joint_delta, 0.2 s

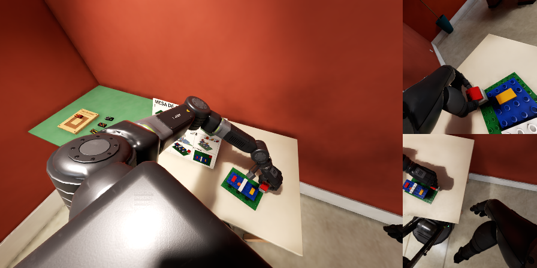R joints 68 79 -64 111 -79 86 -143, 333 -330 323, -57 29 -77, 81 8 -58, 96, tips 15 -12 123, 21 106 124, 4 106 125, -13 107 122, -28 104 102. L joints 67 17 -106 79 92 -29 -32, 402 -60 58, 0 -2 -100, -5 100 -2, 14, tips 15 -26 124, 15 -66 125, 7 -45 63, -10 -43 56, -22 -42 51. Torso joints 397. Base. Head 40 52. Camera 49 46 722, 47 40 -79, 64 -77 0

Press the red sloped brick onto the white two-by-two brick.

L493496503489506500487486t504467487i505530487m500501500r500500500l500500500 B500500500
